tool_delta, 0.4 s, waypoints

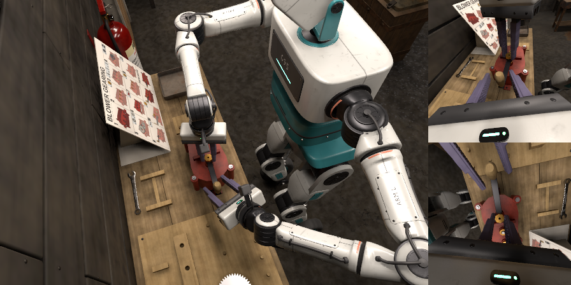R -82 875 490, 0 100 0, -100 0 4, 25. L -57 868 384, -50 53 68, 81 0 59, 55. Base. Camera 1824, -6 85 53, 100 7 0

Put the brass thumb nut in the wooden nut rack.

R496501485500500502475 L507504503498487514501 B500500500
